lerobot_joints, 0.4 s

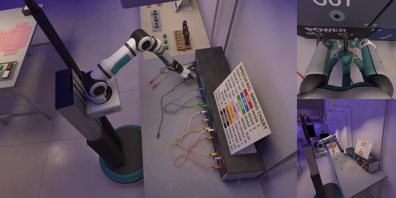R joints -21 67 89 -118 21 -72, 722 174 899, 61 -10 -78, -72 -48 -50, 20, tips 0 -24 147, 23 -8 147, 0 8 142, 12 -17 93, -12 -1 145. Torso joints 876. Base. Camera 300 -763 2225, 3 54 -84, 96 -24 -13
{"j1.pos": -21.1, "j2.pos": 66.5, "j3.pos": 88.9, "j4.pos": -118.2, "j5.pos": 20.5, "j6.pos": -71.8, "grip.pos": 12, "thumb_x.pos": 0.0, "thumb_y.pos": -24.4, "thumb_z.pos": 146.8, "index_x.pos": 22.9, "index_y.pos": -7.9, "index_z.pos": 146.6, "middle_x.pos": -0.4, "middle_y.pos": 8.0, "middle_z.pos": 141.6, "ring_x.pos": 12.4, "ring_y.pos": -17.2, "ring_z.pos": 92.9, "little_x.pos": -12.2, "little_y.pos": -1.1, "little_z.pos": 145.4, "t1.pos": 876.2, "forward.pos": 0.0, "left.pos": 0.0, "turn_left.pos": 0.0}

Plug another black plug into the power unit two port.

{"j1.pos": -20.9, "j2.pos": 66.8, "j3.pos": 88.0, "j4.pos": -116.9, "j5.pos": 20.2, "j6.pos": -73.5, "grip.pos": 12, "thumb_x.pos": 0.0, "thumb_y.pos": -24.7, "thumb_z.pos": 146.8, "index_x.pos": 22.7, "index_y.pos": -7.8, "index_z.pos": 146.6, "middle_x.pos": -6.4, "middle_y.pos": -0.7, "middle_z.pos": 134.4, "ring_x.pos": 11.9, "ring_y.pos": -16.7, "ring_z.pos": 93.0, "little_x.pos": -4.2, "little_y.pos": 2.3, "little_z.pos": 140.9, "t1.pos": 876.2, "forward.pos": 0.1, "left.pos": 0.0, "turn_left.pos": 0.0}
